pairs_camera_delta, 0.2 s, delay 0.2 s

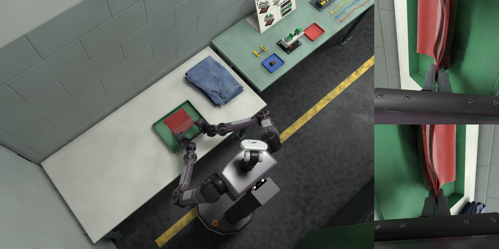R 54 -16 2291, -53 -29 80, -39 -75 -54, 4. L -68 71 2257, -42 -38 83, 38 75 54, 4. Base. Camera 2206, 1 -36 -93

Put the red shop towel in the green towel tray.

R: position x=+7 y=+7 z=+3 rotation rx=-0.2 ry=+0.7 rz=-0.3 grip=-4 | L: position x=+6 y=+8 z=+2 rotation rx=-0.8 ry=+0.3 rz=+0.0 grip=-4 | base forward=+0 left=+0 turn_left=+0.0
